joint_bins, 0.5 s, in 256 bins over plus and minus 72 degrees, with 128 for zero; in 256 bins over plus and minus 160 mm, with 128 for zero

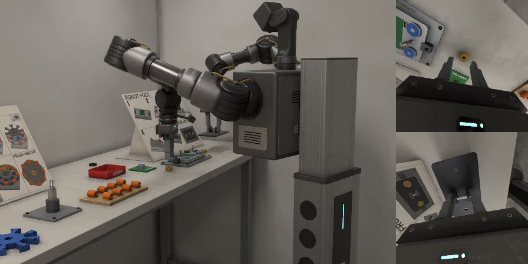R joints 117 18 -123 87 -68 27 48, 581 -194 97, -1 0 -100, -94 -33 1, 37. L joints 116 29 -115 128 -67 11 42, 425 198 59, 0 0 -100, -59 81 0, 40. Torso joints 649. Base. Camera -976 1394 430, 71 -68 -15, -69 -72 -1

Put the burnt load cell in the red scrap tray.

128 128 128 128 128 128 128 1 131 105 132 99 129 143 123 93 128 128 128 128
